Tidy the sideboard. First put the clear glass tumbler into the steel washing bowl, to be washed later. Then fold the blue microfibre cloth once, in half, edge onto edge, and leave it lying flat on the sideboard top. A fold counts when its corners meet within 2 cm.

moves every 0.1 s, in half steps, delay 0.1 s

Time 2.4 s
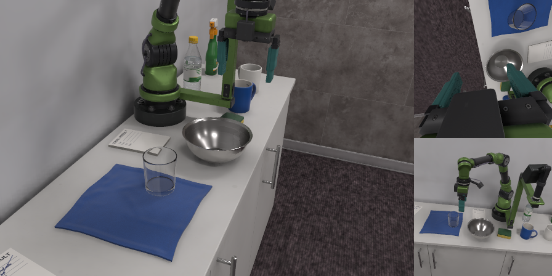C528 R523577461500600500406500533094e485526529

hold
R496500500
R489502499
R481506497
R471510496
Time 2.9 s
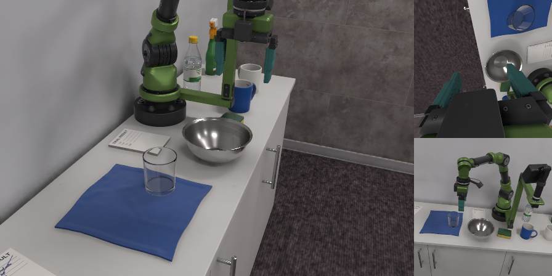C528 R521577461500600500406500533094e484525529

R460512495
R452516493
R443520493
R437524492
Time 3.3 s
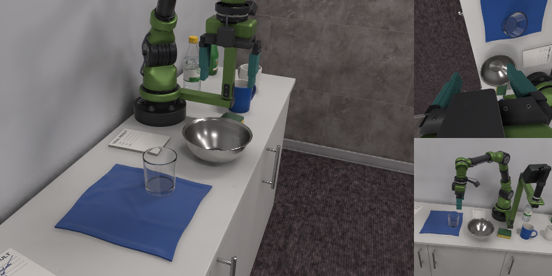C528 R514580460500600500406500533094e481524531

R435528491
R435534491
R430540491
R427546493
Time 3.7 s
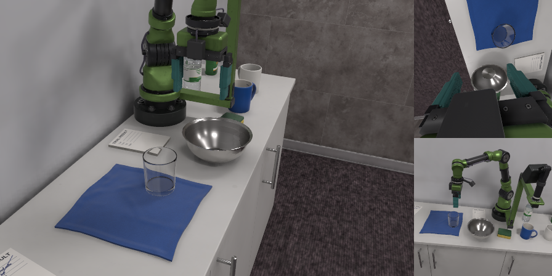C528 R497588458500600500406500533094e477523532

R433552494
R439556495
R449562494
R460564490
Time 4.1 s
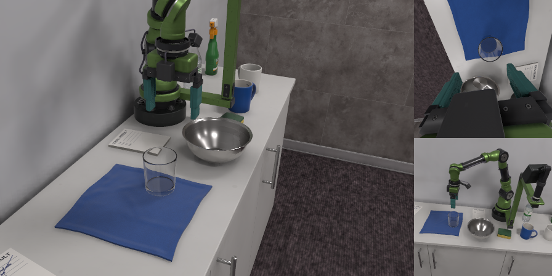C528 R484598457500600500406500533094e474523532

R473564495
R484562501
R492552503
R496544503
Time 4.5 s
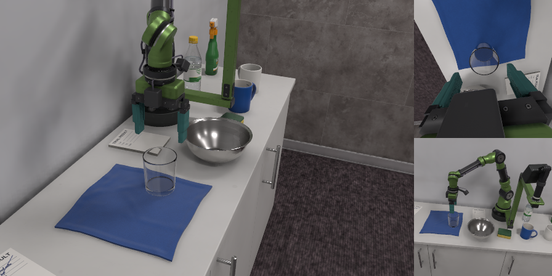C528 R478614456500600500406500533094e473524527

R499532502
R499522502
R502512501
hold
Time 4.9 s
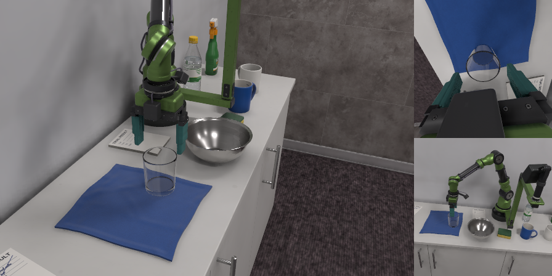C528 R477620456500600500406500533094e473526525

hold
hold
R499504502
R499510502
R499518502
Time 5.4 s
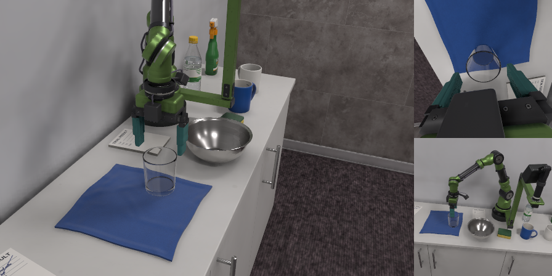C528 R478621456500600500406500533094e473526525

R502526501
R502532501
R500536500
R498538499
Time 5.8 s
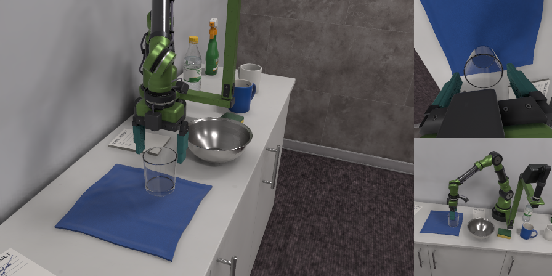C528 R478626457500600500406500533094e473527522

R498538499
R500534500
R503530499
R502522501
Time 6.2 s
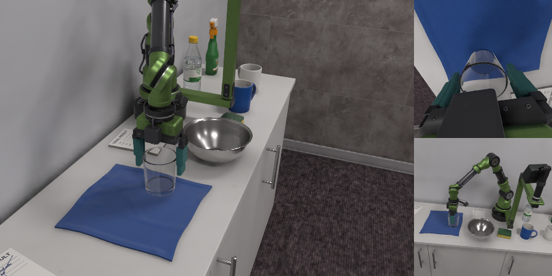C528 R478635457500600500406500533094e474529518

R499514502
hold
R500502500
hold
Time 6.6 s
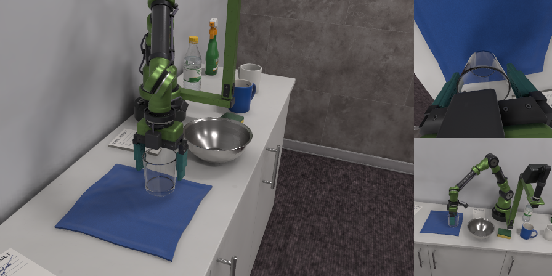C528 R478638457500600500406500533094e474530516

hold
R500500500500500500495
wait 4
R500500500500500500495
hold
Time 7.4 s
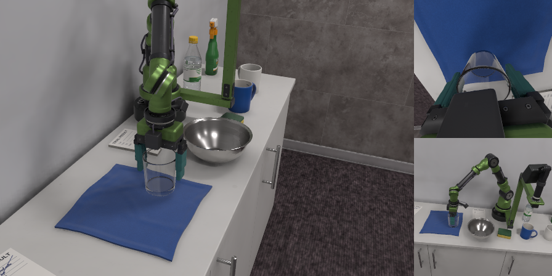C528 R478638457500600500406500533089e474530516

R500500500500500500495
hold
R500500500500500500495
hold
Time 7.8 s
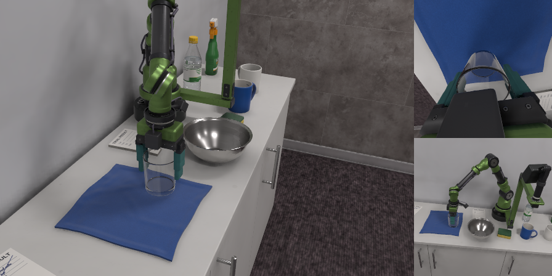C528 R478638457500600500406500533081e474530516

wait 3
R500498500
R500494500
R498486499
R499478497
R499470497
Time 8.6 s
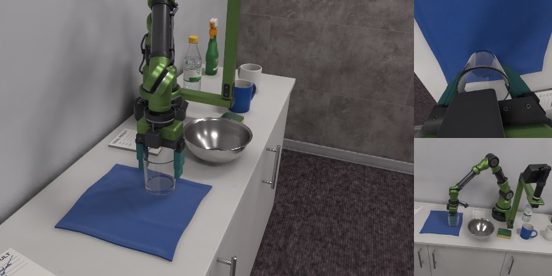C528 R478636457500600500406500533081e474530517

R500462500
R504458502
R504458505
R505454507
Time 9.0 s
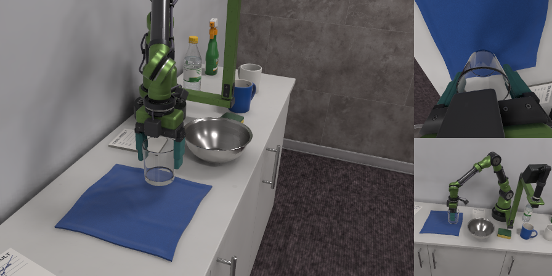C528 R478629457500600500406500533081e473528521

R506450510
R512450515
R520454522
R529458531
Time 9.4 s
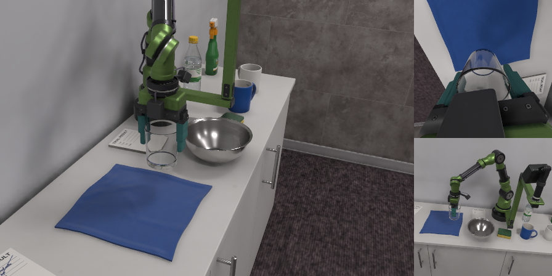C528 R479619459500600500406500533081e473524527

R534464538
R537474546
R540484553
R545492553
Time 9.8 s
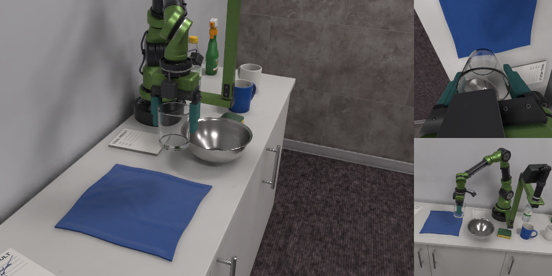C528 R487611467500600500406500533081e473521537

R547496552
R546500551
R544500550
R546500551
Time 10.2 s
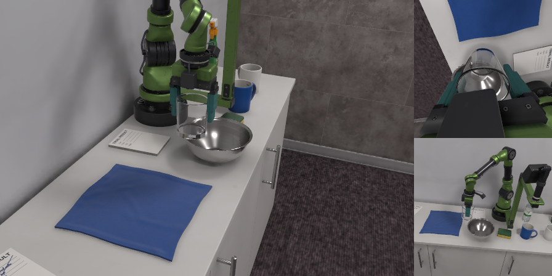C528 R496610478500600500406500533081e473519545

R546500549
R545504548
R539510546
R529524540
